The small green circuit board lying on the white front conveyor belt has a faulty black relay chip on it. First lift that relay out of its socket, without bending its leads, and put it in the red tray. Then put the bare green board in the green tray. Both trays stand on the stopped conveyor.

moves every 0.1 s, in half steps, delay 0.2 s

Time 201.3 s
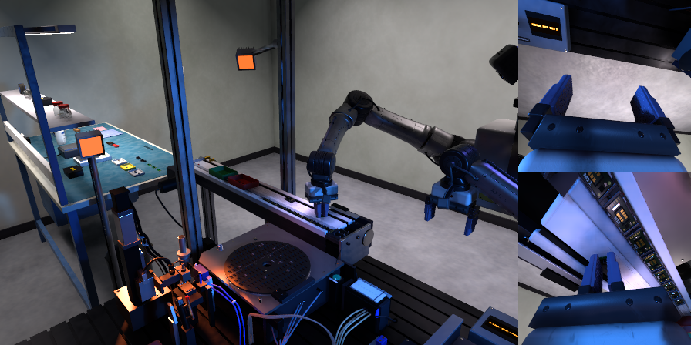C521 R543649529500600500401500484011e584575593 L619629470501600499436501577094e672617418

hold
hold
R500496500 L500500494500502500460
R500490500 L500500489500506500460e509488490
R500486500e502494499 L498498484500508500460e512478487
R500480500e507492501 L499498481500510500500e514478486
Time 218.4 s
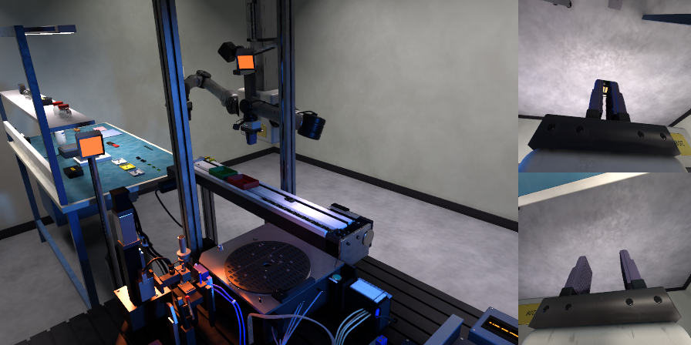C521 R384630809500600500438500578046e402582888 L485633684501600499437501577009e550602638

hold
hold
hold
L487500480
L468498455499500503500
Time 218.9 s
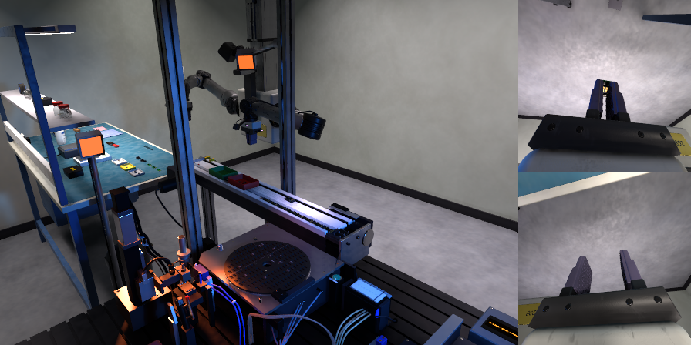C521 R384630809500600500438500578046e402582888 L485633684501600499437501577009e550602638

L451500432497498503500
L443502418495498504500
L440502411495498504500
L439498409493500505500
L442498405494500507500e480500498
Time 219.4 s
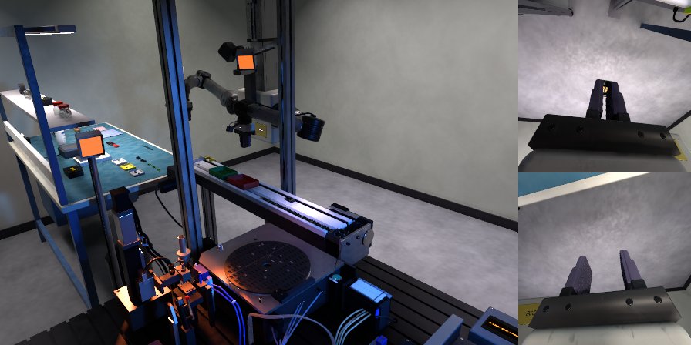C521 R384630809499600500438500578046e402582888 L476633671499600498436501577009e548605637

L446502404e480498498
L455508402495498504500
L463512403
L471514412
L481512425
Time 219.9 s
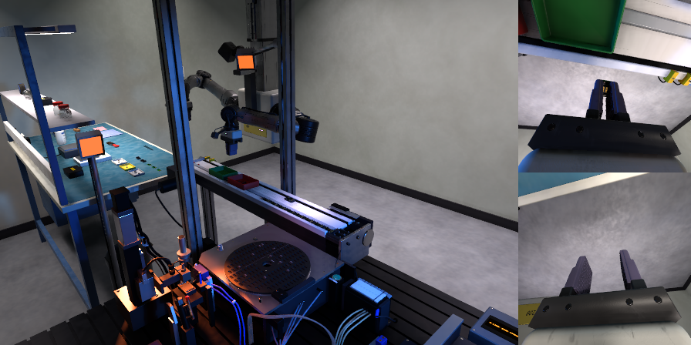C521 R384630809499600500438500578046e402582888 L462634646496600495436501577009e543606637

L489510444497500503500
L492508462
L496504480
hold
hold
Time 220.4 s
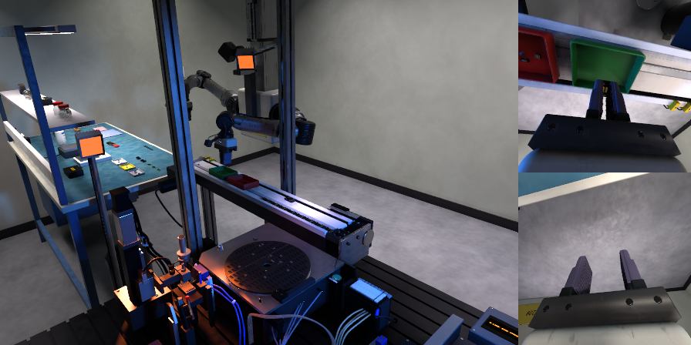C521 R384630809500600500438500578046e402582888 L457637628494600494435501576009e540608636

hold
hold
L497522499
L495542498499502498500
L495548498
L496540500500502500500
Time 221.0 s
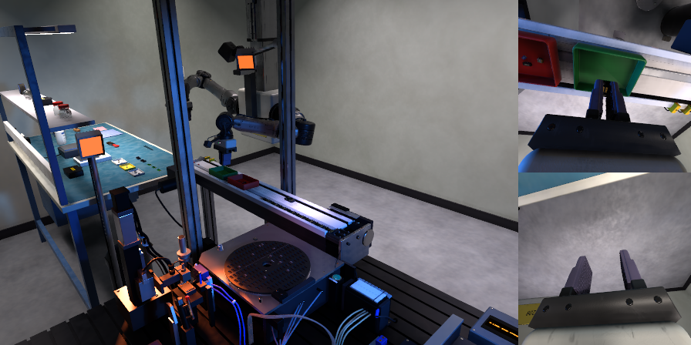C521 R384630809500600500438500578046e402582888 L456640627494600493435501576009e539609636

L496528500
L497518499500500500514
L497508499500500500508
hold
L500500500
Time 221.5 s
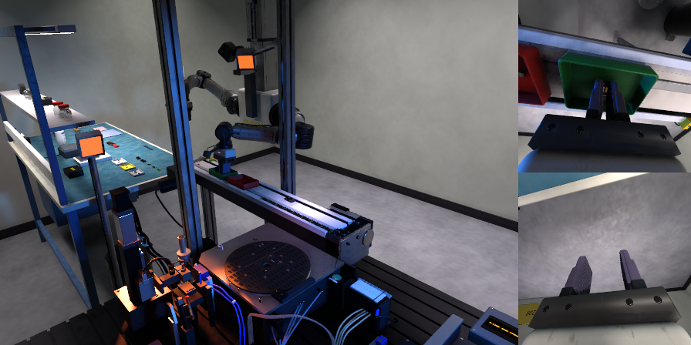C521 R384630809500600500438500578046e402582888 L455648627495600493436502577009e539612636

hold
hold
hold
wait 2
L503480501
L505458502500500500530e503478501
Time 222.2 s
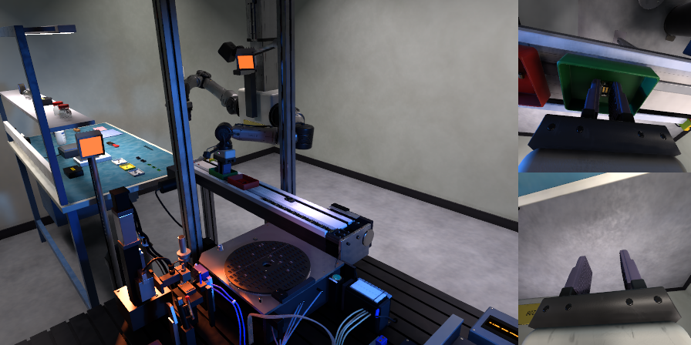C521 R384630809500600500438500578046e402582888 L455648627495600493436502577017e539612636

L509438507
L516428513
L524426520
L530430524
L530440524
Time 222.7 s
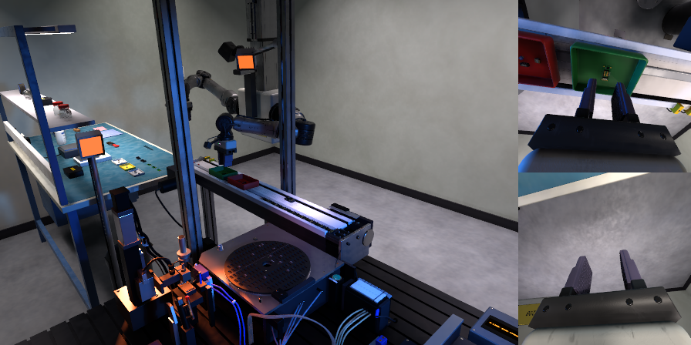C521 R384630809500600500438500578046e402582888 L458634629494600493436502577036e541606636

L526450524502500499500
L519462518
L516474511
L509486505
hold
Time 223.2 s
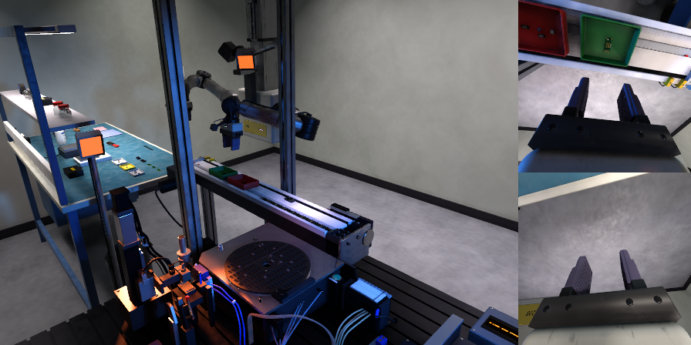C521 R384630809500600500438500578046e402582888 L464621635494600494436501577047e544602637

hold
hold
hold
hold
hold
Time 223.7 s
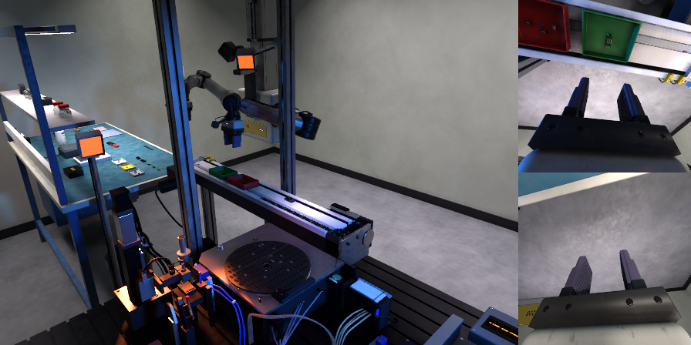C521 R384630809500600500438500578046e402582888 L465620635495600494436501577047e545602637

hold
hold
hold
hold
hold
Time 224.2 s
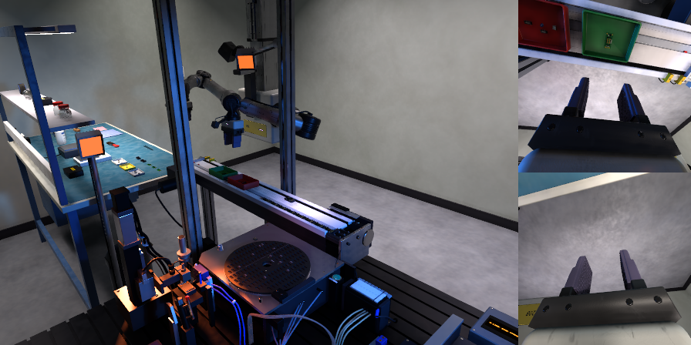C521 R384630809500600500438500578046e402582888 L465620635495600494436501577047e545602637

done
